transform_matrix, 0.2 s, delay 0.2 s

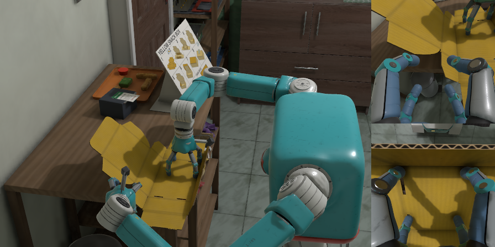R 425 -30 14, 0 1 -100, 68 74 1, 110, tips 0 -62 123, 60 0 123, 0 61 123, -61 0 123. L 547 226 82, 22 -88 -43, -76 -43 49, 60, tips 0 37 123, 37 0 123, 0 -37 123, -36 0 123. Base. Camera 121 1248 953, 20 -84 -51, -98 -22 -2
right matrix: -0.736 0.677 0.004 0.425 0.677 0.735 0.008 -0.030 0.002 0.009 -1.000 0.014; gripper: 0.110; thumb: 0.000 -0.062 0.123; index: 0.060 0.000 0.123; middle: 0.000 0.061 0.123; ring: -0.061 0.000 0.123
left matrix: 0.609 -0.761 0.223 0.547 -0.215 -0.430 -0.877 0.226 0.763 0.487 -0.425 0.082; gripper: 0.060; thumb: 0.000 0.037 0.123; index: 0.037 0.000 0.123; middle: 0.000 -0.037 0.123; ring: -0.036 0.000 0.123
base: 0.000 0.000 0.000

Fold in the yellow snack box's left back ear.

right matrix: -0.728 0.686 0.001 0.429 0.686 0.728 -0.002 -0.035 -0.002 0.000 -1.000 0.000; gripper: 0.108; thumb: 0.000 -0.060 0.123; index: 0.062 0.000 0.123; ring: -0.081 0.000 0.117
left matrix: 0.352 -0.895 0.273 0.548 -0.316 -0.388 -0.866 0.212 0.881 0.219 -0.419 0.066; thumb: 0.000 0.036 0.123; index: 0.037 0.000 0.124; middle: 0.000 -0.036 0.123
